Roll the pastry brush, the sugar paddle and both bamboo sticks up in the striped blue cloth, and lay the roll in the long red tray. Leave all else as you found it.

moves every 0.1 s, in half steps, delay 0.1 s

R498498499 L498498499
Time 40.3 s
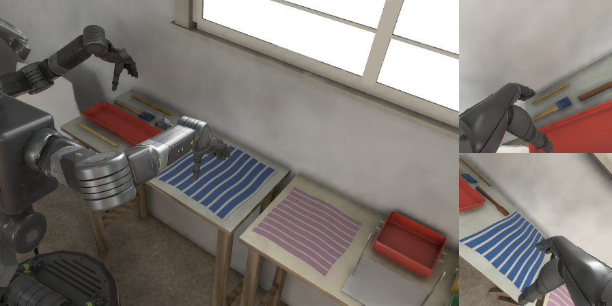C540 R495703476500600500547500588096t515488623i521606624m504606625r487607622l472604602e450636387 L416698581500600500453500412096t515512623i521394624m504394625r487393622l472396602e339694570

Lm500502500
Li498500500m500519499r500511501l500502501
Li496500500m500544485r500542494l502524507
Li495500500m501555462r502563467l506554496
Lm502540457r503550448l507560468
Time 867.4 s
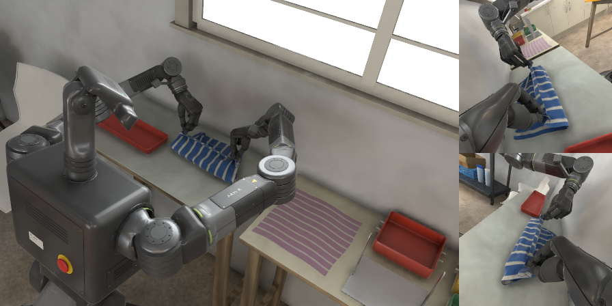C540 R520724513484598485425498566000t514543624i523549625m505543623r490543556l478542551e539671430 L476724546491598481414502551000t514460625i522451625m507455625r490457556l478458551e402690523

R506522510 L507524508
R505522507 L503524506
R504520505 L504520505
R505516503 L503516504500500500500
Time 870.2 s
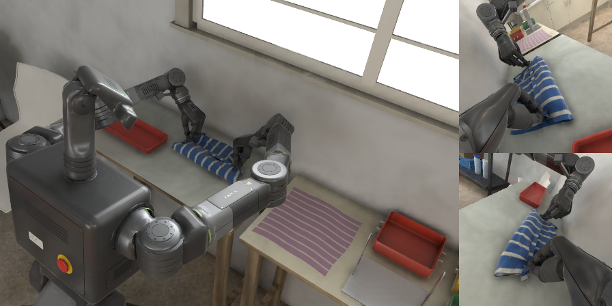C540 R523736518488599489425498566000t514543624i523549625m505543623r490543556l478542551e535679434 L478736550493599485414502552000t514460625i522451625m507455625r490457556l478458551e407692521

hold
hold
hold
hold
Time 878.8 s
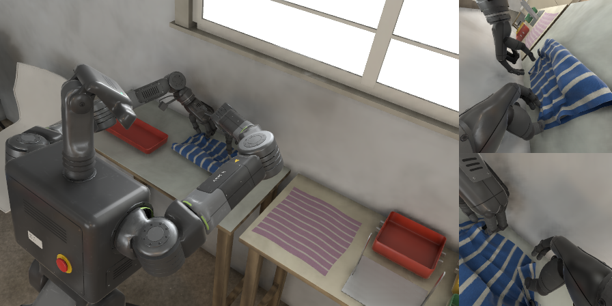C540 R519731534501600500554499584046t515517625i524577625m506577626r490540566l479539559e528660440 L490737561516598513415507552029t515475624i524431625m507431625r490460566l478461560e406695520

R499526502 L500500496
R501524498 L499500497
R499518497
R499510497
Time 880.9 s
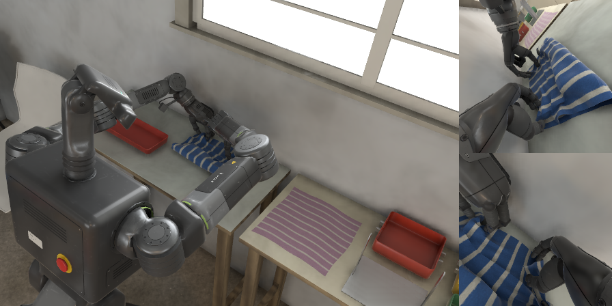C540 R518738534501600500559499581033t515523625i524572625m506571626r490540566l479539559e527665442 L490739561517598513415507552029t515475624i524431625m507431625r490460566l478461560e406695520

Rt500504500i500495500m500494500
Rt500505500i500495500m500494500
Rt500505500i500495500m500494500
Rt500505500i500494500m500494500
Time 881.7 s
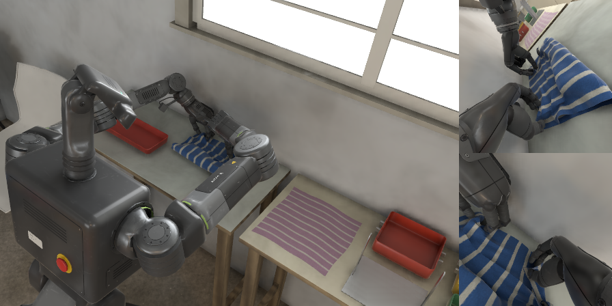C540 R518738534501600500559499581007t515535625i524558626m506556626r490540566l479539559e527665442 L490739561517598513415507552029t515475624i524431625m507431625r490460566l478461560e406695520

Rt500505500i500494500m500494500
Rt500505499i500494499m500494499
Rt500506500i500493499m500495499
Rt500507500
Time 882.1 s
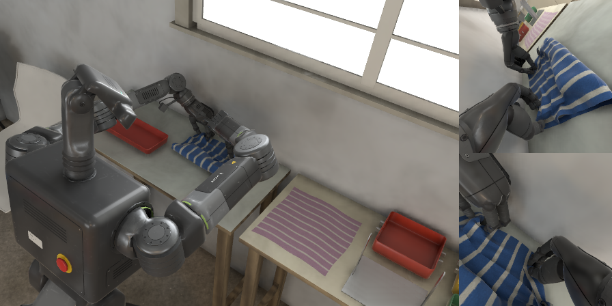C540 R518738534501600500559499581000t515538625i524552626m506550626r490540566l479539559e527665442 L490739561517598513415507552029t515475624i524431625m507431625r490460566l478461560e406695520

Rt500508499
Rt500508498i499498500m500496498
Rt501516495i497494498m499491496r500500498l500500499
Rt502524492i496490496m499488494r500500497l500500497
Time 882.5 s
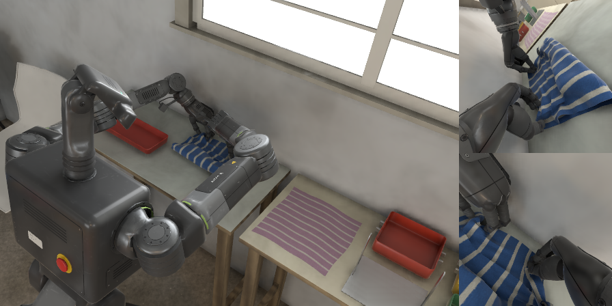C540 R518738534501600500559499581000t515541626i524548625m506550627r490540566l479539559e527665442 L490739561517598513415507552029t515475624i524431625m507431625r490460566l478461560e406695520

Rt502526490i497490496m499487493
Ri497491496r500500497l501501497
Rr500500497 L499500497
Ri496493497l501501498 L501502498
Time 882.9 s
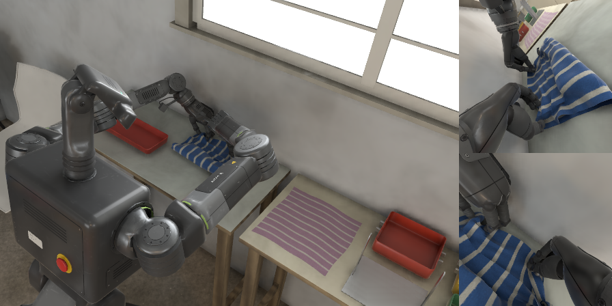C540 R518738534501600500559499581000t515546625i524545624m503547626r490540562l479540556e527665442 L490739561517598513415507552029t515475624i524431625m507431625r490460566l478461560e406695520

Ri496492496r500500497l500500498 L501504498
Rl500500498 L501506498
Rr500501497l500500498
R499500497l500501498 Lt499501501
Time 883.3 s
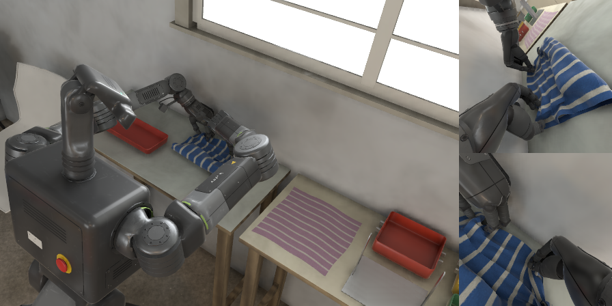C540 R518738534501600500559499581000t515548624i523547625m503546625r491540559l479540553e527665442 L490739561517598513415507552030t515475624i524431625m507431625r490460566l478461560e407695519

Ri497490496
Rr499501499
Rr499501499l500501499
hold
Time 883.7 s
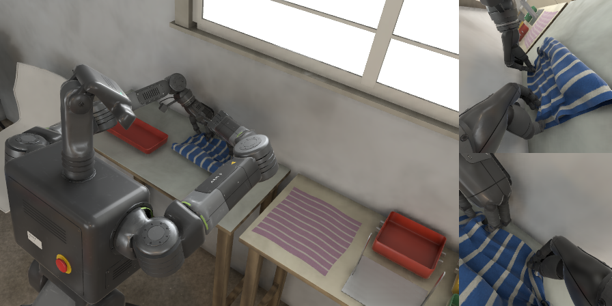C540 R518738534501600500559499581000t515550623i525546624m503545625r490542557l479541551e527665442 L491739561516598513415507552030t516476624i524431625m507431625r490460566l478461560e407695519

Rr500501499
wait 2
Lt498501500
Lt499499500i500501500m500501500
Lt499495500i500505500m500504500
L499504497
Li500505500m500505500
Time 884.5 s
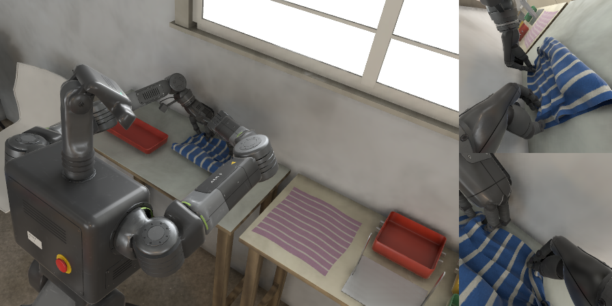C540 R518738534501600500559499581000t516551623i525546624m503544624r490543556l478542551e527665442 L490739562516598513415507552026t515474625i524434625m507433625r490460566l478461560e407695519

Lt500494500i500505500m500505500
L499504497i500505500m500505500
Lt501494500i500505500m500505500
Lt501493499i500505500m500505500
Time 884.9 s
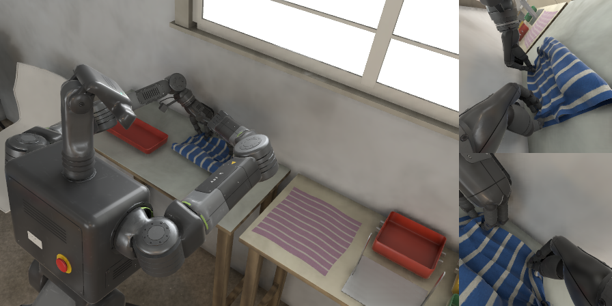C540 R518738534501600500559499581000t516551623i525546624m503544624r490543556l478542551e527665442 L490739562516598513415507552016t514470625i524440625m507439625r490460566l478461560e407695519

R501498498 L500506496t501493499i500506500m500505500
Lt501493499i500506500m500505500
Lt501495500i499506500m500505500
Lt500496500i500506499m500505500
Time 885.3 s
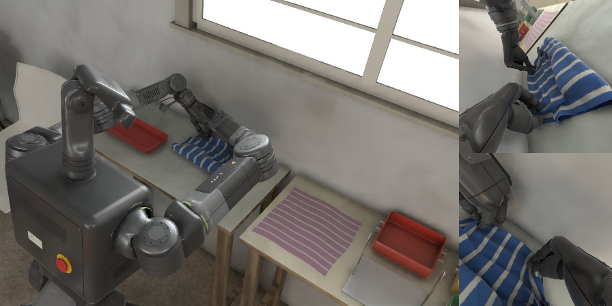C540 R518738534501600500559499581000t516551623i525546624m503544624r490543556l478542551e527665442 L491739561517598513415508552002t515463624i524446626m507445625r490460566l478461560e407695519

Lt500496500i500506498m500505500
L496506500t500495500m499506500
Lt500494500
Lt501495499i498502500m499504498r500500499
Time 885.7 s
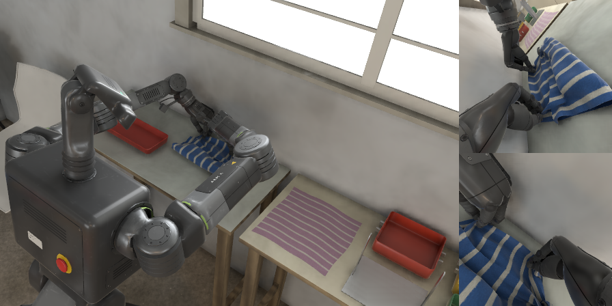C540 R518738534501600500559499581000t516551623i525546624m503544624r490543556l478542551e527665442 L491739561517598513415508552000t515460625i525450625m507449627r490460566l478461560e407695519

L498508499t501490497i497505499m499507496r500500497l501500498
Lt501488495i497507497m499509495
Lr500500497l501500497
Lr500500497
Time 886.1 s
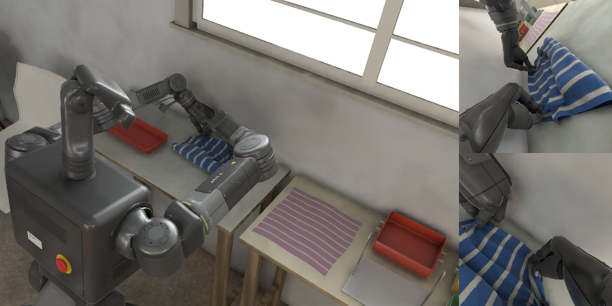C540 R518738534501600500559499581000t516551623i525546624m503544624r490543556l478542551e527665442 L491739561517598513415508552000t514460625i524451625m506449627r490460564l479461558e407695519

Ll501500497
Lr500500497
Ll500500498
Lr500499497l500500498
Ll500500498
Lr500499498l500499498
Lr500499498
Ll500499499
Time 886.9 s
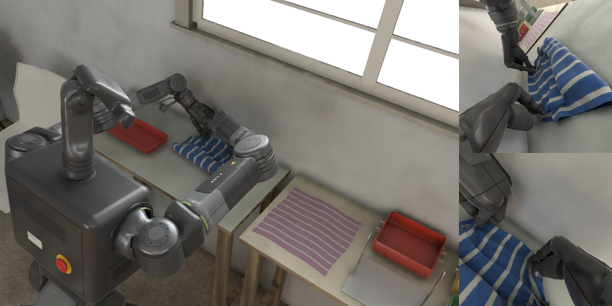C540 R518738534501600500559499581000t516551623i525546624m503544624r490543556l478542551e527665442 L491739561517598513415508552000t514461625i524452625m506450627r490459557l479460552e407695519

Lr500499499l500499499
Lr500499499l500499499
Ll500499499
Lr500499499
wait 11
Lt502485495i498506498
Lt503478491i497509496m499511493r500500501l500500501
L496506500t503477491i497510496m499512493
R501496498 L498502499r499500500
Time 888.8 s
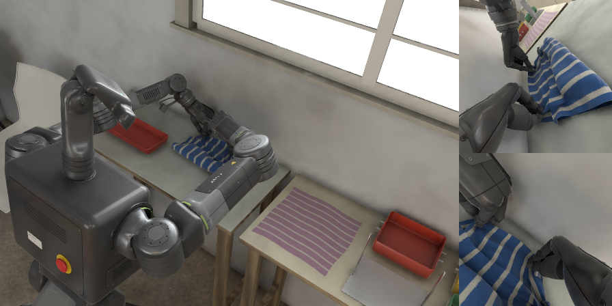C540 R518738534501600500559499581000t516551623i525546624m503544624r490543556l478542551e527665442 L491739561517598513415508552000t514460625i524451625m504450626r490457556l478458551e407695519

R502488496 L496498498l501500500
R503482495 L495490497
R506478492 L492482498
R507478490 L493476496t502481492i496509496m501509495
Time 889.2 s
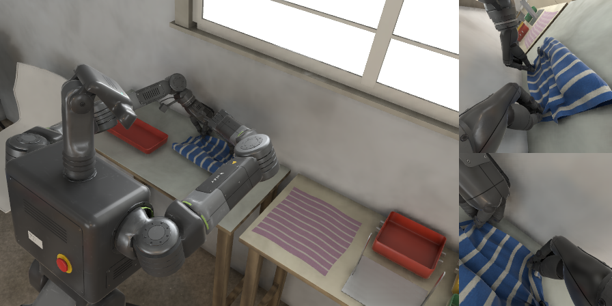C540 R519737534501600500559499581000t516551623i525546624m503544624r490543556l478542551e527664441 L491739562516598513415507552000t515460625i525451625m504452625r489457556l478458551e406695520

R508480489 L491478495t501487496i497506498m501506497
R505484487 L491482495t501489496i498505498m500505497
hold
hold
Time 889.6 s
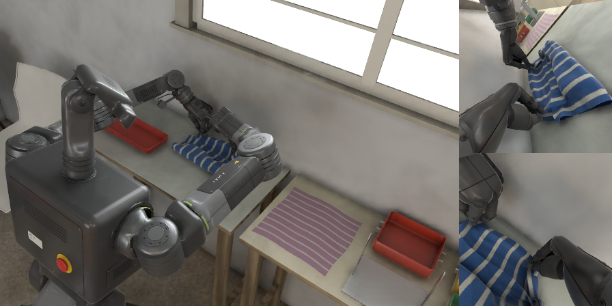C540 R520734532501600500559499581000t516551623i525546624m503544624r490543556l478542551e529662439 L489735561517598513415507552000t515460625i524451625m506451626r489457556l478458551e404695520

Li498506498
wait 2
L499496497
Rt502518492m501492495 Lt501487496m500506497
hold
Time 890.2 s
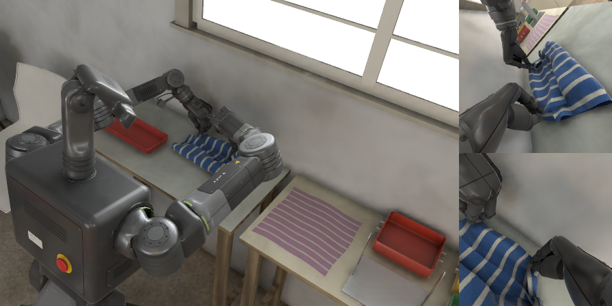C540 R520733532501600500559499581000t516551623i525546624m504544624r490543556l478542551e529662439 L489735561517598513415508552000t515461625i524451625m506451625r489457556l478458551e404694520

R502496496500498500500t501518491
R502496496500494500500e501496498 L500496496501502498500
R502494496500490500500t499519491 L498494495
R500494496500490500500 L497494496503500499500
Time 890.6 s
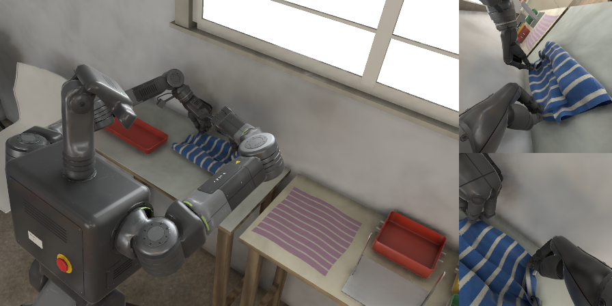C540 R521733532501600500557500582000t519551623i527548625m507544624r490543556l478542551e529661439 L489734561517598513415508553000t516460625i524450626m507451626r489457556l478458551e404694521

R500492496502488501500 L497492496
R500494496503486499500 L496494495503500499500
R503494495501486498500 L496492495
R503494495500486500500 L496492495
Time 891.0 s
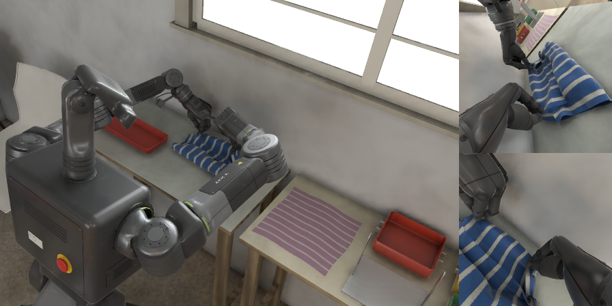C540 R521732532501600501549499587000t519551623i527548625m507544624r490543556l478542551e531661437 L488734561518597515415507553000t516460625i524450626m507451626r489457556l478458551e402695521

R503492495500486500500 L496490495501500498500
R503494495502486501500 L497492496503500499500
R503494495501488498500 L497492496503500499500
R503494495501488498500 L497492496503500499500
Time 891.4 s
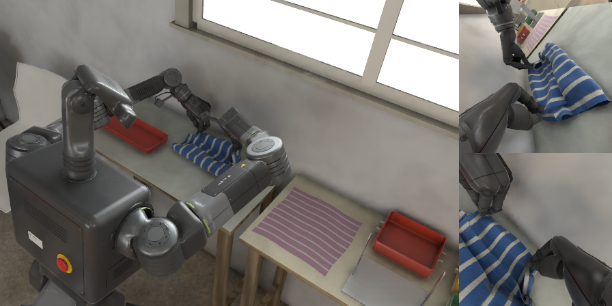C540 R521731531501600501541498591000t519551623i527548625m507543624r490543556l478542551e533661435 L488733561518597516415507553000t516460625i524450626m507451626r489457556l478458551e401695521

R502492496500486500500 L497492496
R502492496502486501500 L497492496503500499500
R503494495502486501500 L497492496
R503494495501486498500 L496492495503500499500
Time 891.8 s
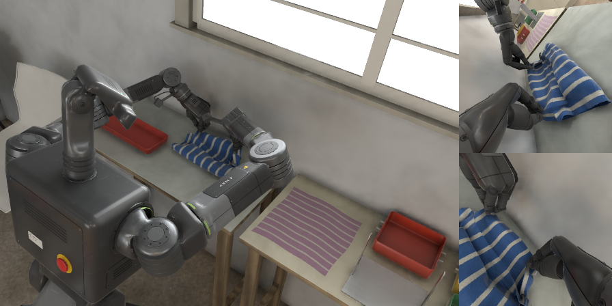C540 R522730531501600502532498595000t519551623i527548625m507543624r490543556l478542551e535661433 L488731561519597517415507553000t516460625i524450626m507451626r489457556l478458551e399695521

R503494495501486498500 L495492497
R503492495501486498500 L495492497501500498500
R504494493500488500500 L497492496502500496500
R503494495500488500500e505498496 L497494496t500486495i497508497
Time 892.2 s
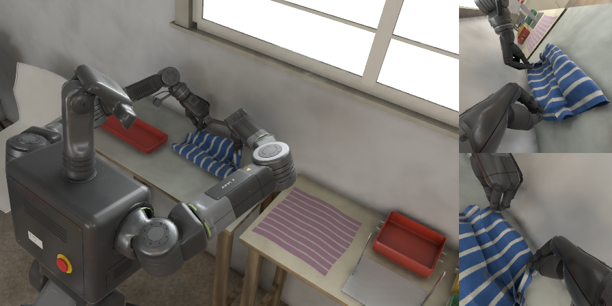C540 R522729530502600502523497597000t519551623i527548625m507543624r490543556l478542551e536662431 L487730560520596518415508553000t516460625i525450626m507451626r489457556l478458551e398695522

R501494494500486500500 L496494495503500499500t500483494i497509497m498508496
R501492494501486498500 L495494497t501481493i497510496m498509495
R501490494501486498500 L495490497503500499500t501479492i496511496m498510495
R502492492501486498500 L496492495504500497500t502476490i496512495m499511494
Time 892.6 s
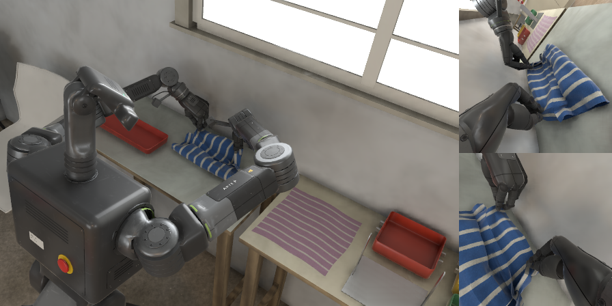C540 R522729530502600503514497599000t519551623i527548625m507543624r490543556l478542551e538661430 L487729560521596519415508553000t516460625i525450625m506451626r489457556l478458551e396697522

R504494493501488498500 L495494497t502474489i495513494m499512493
R503496495501488498500 L495494497503500499500i495514494
R503496495501486498500 L495494497503500499500t502477490
R503496495501486498500 L496494495
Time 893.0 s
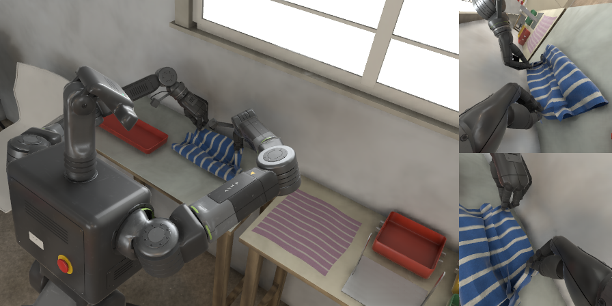C540 R523728529503600504505496600000t518551623i527548625m506543624r490543556l478542551e539662429 L486728560522595521416508553000t516457624i525448626m505453625r489457556l478458551e394697523

R504494493501486498500 L495494497503500499500
R504494493501488498500 L495494497503500499500
R504494493501488498500 L495494497504500497500
R504494493501488498500 L495494497
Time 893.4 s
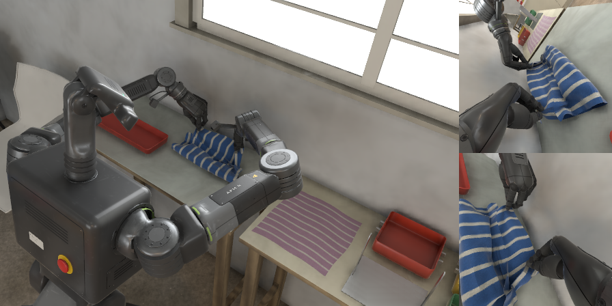C540 R523727529504600505495495600000t518551623i527548625m506543624r490543556l478542551e540664427 L486728559523595522416508553000t517457624i526448626m505453625r489457556l478458551e393697523

R504494493501486498500 L495494497503500499500
R504494493501486498500 L495494497503500499500
R504496493501486498500 L495494497503500499500e494494499
R506494494501488498500 L495494497503500499500
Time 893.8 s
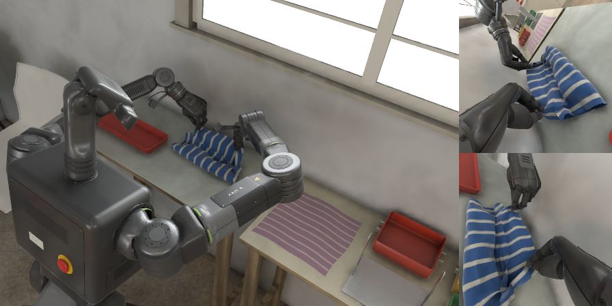C540 R523726528504600506485495599000t518551623i527548625m506543624r490543556l478542551e542665426 L485727559524594524416508553000t517457624i526448626m505453625r489457556l478458551e391697523

R506494494502488496500 L494492499503500499500
R504496493501488498500 L494496499503500499500
R504496493501488498500 L494496499503500499500
R506494494501488498500 L494494499503500499500
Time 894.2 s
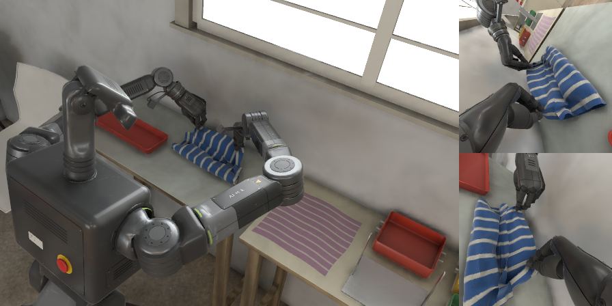C540 R523725528505600507477494597000t518551623i527548625m506543623r490543556l478542551e542667425 L485726558525593525416508553000t517457624i526448626m505453625r489457556l478458551e390697523

R506494494499488497500 L492494498503500499500
R506494494499490497500 L494494499503500499500
R505498496501494498500
R505498496501496498500 L496498500
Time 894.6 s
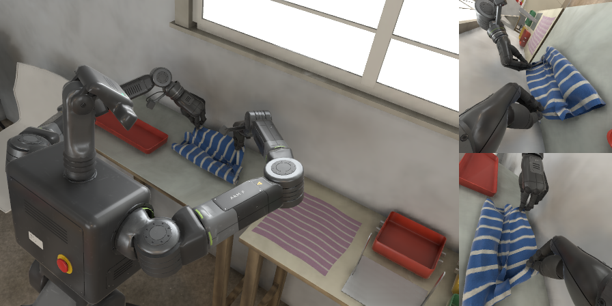C540 R524725527506600508469494595000t518552623i527548625m506543623r490543556l478542551e543668425 L485725558526593526416509554000t517457624i526448626m505453625r489457556l478458551e388697523

L496498500502500501500
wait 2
R505498496
hold
Rm500505501
hold
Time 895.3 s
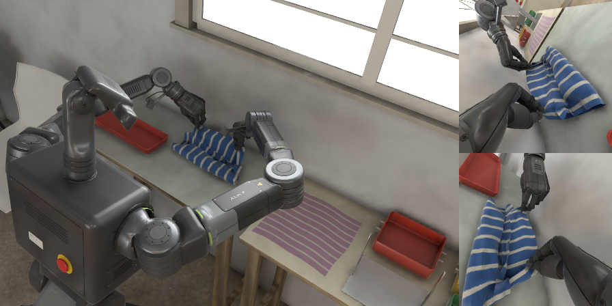C540 R524725527506599509467494594000t518552623i527548625m506543623r490543556l478542551e543669424 L484725558526593527416508554000t517457624i526448626m505453625r489457556l478458551e388697523

Ri493488495
Rm500505501
Rm500505500
hold
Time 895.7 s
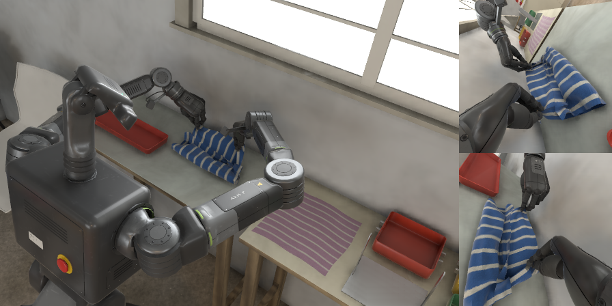C540 R524725527506599508467494594000t517554622i526549625m506545622r490543556l478542551e543669424 L484725558526593527416508554000t517457624i526448626m505453625r489457556l478458551e388697523

Rm499505500
Rm499505500
hold
Rm500505500
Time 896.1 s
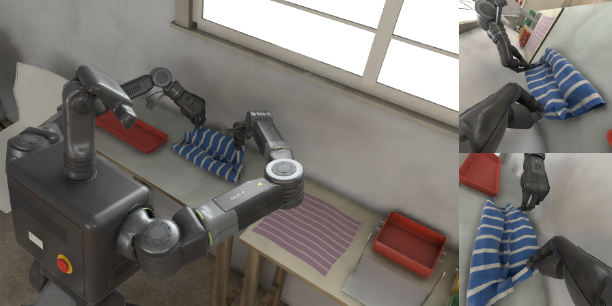C540 R524725527506599508467494594000t517556621i526550626m505548621r490543556l478542551e543669424 L484725558526593527416508554000t517457624i526448626m505453625r489457556l478458551e388697523

Rm500506501
hold
Rm500507502
hold
Rm500507503
Rm500507503
hold
R504498497500500500500
R505500498500496500500 L496500503499500502500
R505502498501494498500 L498502504
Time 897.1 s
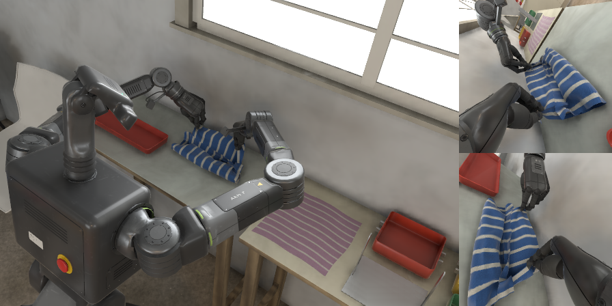C540 R524725527506599508467494594000t517557621i526550626m505550620r490543556l478542551e543669424 L484725558526593527416508554000t517457624i526448626m505453625r489457556l478458551e388697523

R506504501501492498500 L500504504499500502500
R508506502502490496500 L502504505498500504500
R508508502502486496500 L502506505
R510510503502486496500 L503506504496500503500
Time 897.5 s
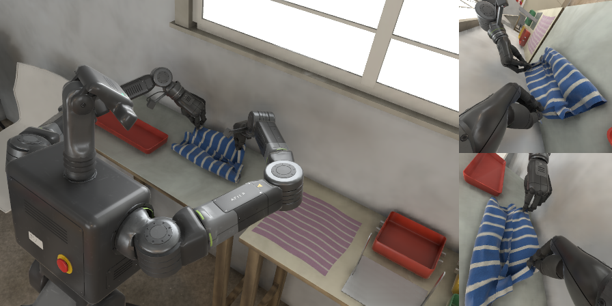C540 R525726528506599510461494592000t517557621i526550626m505550620r490543556l478542551e543671425 L485726559525593526416508554000t517457624i526448626m505453625r489457556l478458551e389697523

R509508505502486496500e492516511 L503508504495500504500
R507508504502484496500m500507503e492514511 L503508504
R505506503502484496500 L502508505498500504500
R506510501502484496500 L503508504498500504500
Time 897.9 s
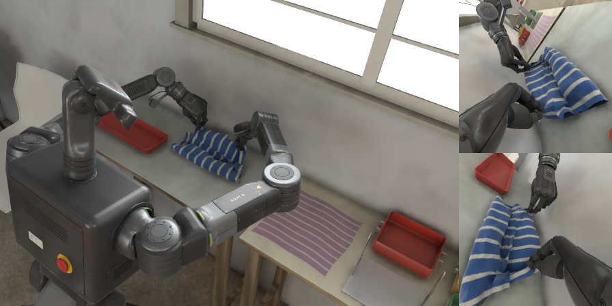C540 R526728530507599512451493587000t517557621i526550626m505550620r490543556l478542551e542674427 L486728560524594523416508553000t517457624i526448626m505453625r489457556l478458551e392696522

R507508504504486497500 L504506505496500503500
R508512502502484496500 L503506504496500503500
R506512501502484496500 L501506503498500504500
R504514502502484496500 L502506501498500504500
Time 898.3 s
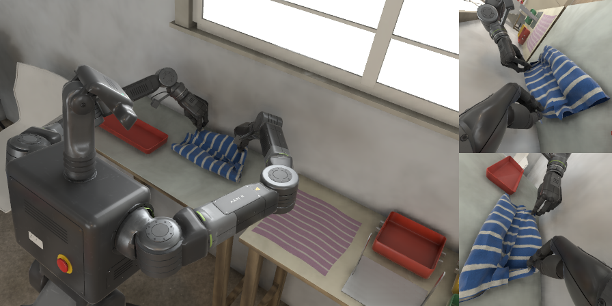C540 R527730531508599514442493581000t517557621i526550626m505550620r490543556l478542551e540678428 L486730561522595521416508553000t517457624i526448626m505453625r489457556l478458551e395696522

R504512502502486496500 L502508501498500504500
R504514500502484496500 L501510503496500503500
R504510500502484496500 L501510503496500503500t500484494i495512496m500507496
R504512500502486496500 L502508501496500503500t499490496i496509496m500505497l500500499
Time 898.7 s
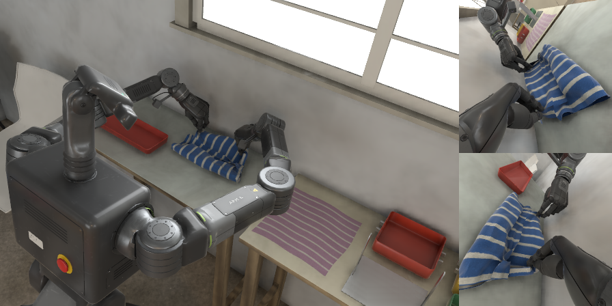C540 R528733531509598516433494574000t516557621i526550626m505550620r490543556l478542551e539681430 L487732562520596519415507553000t517457624i526448626m505453625r489457556l478458551e398696522

R504510502502488496500 L503506499
R502506501502488496500 L503502499499500502500
R500504500501492498500 L500502500499500502500
R501502498501494498500 L500500500
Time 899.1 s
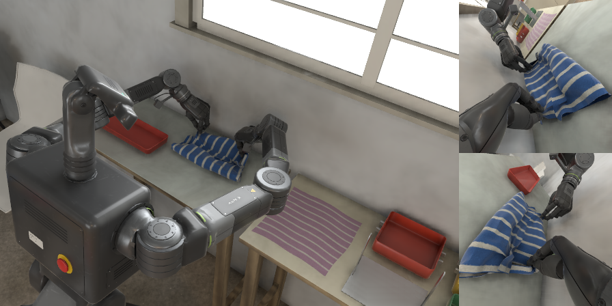C540 R529736532509598518426494567000t516557621i526550626m505551620r490543556l478542551e537683433 L487734562519597517415507553000t517459625i525449626m506454625r489457556l478458550e400696521

hold
hold
R499498497
hold
L499498497
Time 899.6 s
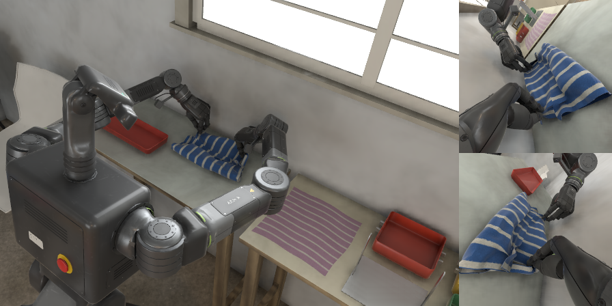C540 R529736532509598519424495565000t516557621i526550626m505551620r490543556l478542551e536684433 L487734562518597517415507553000t517459625i525449626m506454625r489457556l478458550e401696521

Lm500504498
Rt499496500i497498499m502502506r500498507l501498506
R502498496t499477503i499507500m502509507
R505500496t499470502i498511500m503517507
R508502493t498467502i499509500m503522507r500500502
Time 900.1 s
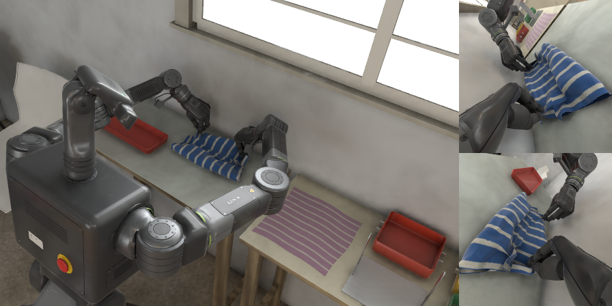C540 R529736532509598519424495565000t517553620i525551625m505547621r490541562l479540556e536684433 L488734562518597517415507553000t517459625i525449626m506454625r489457556l478458550e401696521

R509504491i499510501m503526508r500500502l500500502 Lt500486495i496510497m500505497
R510502490m501513502r500500502 Lt499488496i497508497m500504497
R513500489t499494502m499503500r500500502 Lt499487495i497509496
Rt500502501i500497499m498493497r500500502l500499502 Lt499488496i497510496
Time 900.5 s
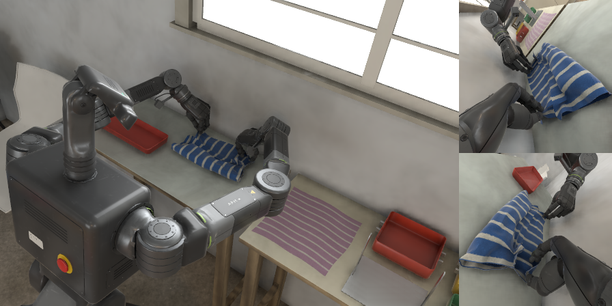C540 R531737531509598519425495565030t515522623i524562626m508572628r490541565l479540558e537685432 L487734562518597517415507553000t517458625i526448626m506453625r489457556l478458550e401696521

Rt501514499i499493498m498487496r500500499l500499500
Rt500503501i500501500m499494499r500500501l500499501
Rt500503501m500498500 Lt498489496i495510497
Rt500501501
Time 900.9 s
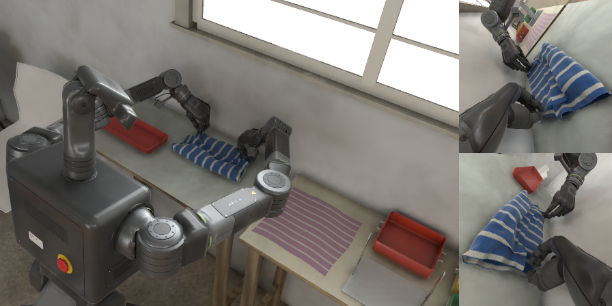C540 R532737531509598519425495565017t515528624i523559625m506562625r490540565l479539559e537685432 L487734562518597517415507553000t518458625i527448626m506452625r489457556l478458550e401696521

Rt500506498i500496499m500496498r500500499
Rt500503500i500501500m500500499r500499500
Rm500501500r500499500
Rr500500501
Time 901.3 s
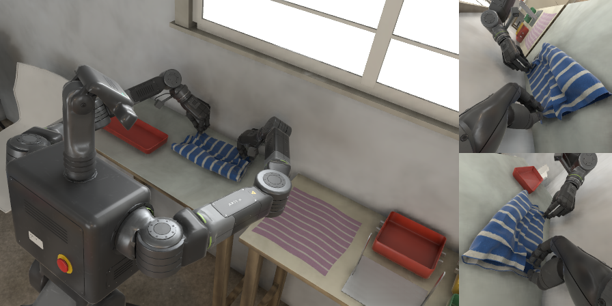C540 R532737531509598519425495565014t515532624i524560625m506561624r490540566l479539560e537685432 L487734562518597517415507553000t518458625i525448626m506453625r489457556l478458550e401696521

hold
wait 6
R497500501t500495500i500505500m500505500
R498502504t500494500i500506500m500506500
R497502505
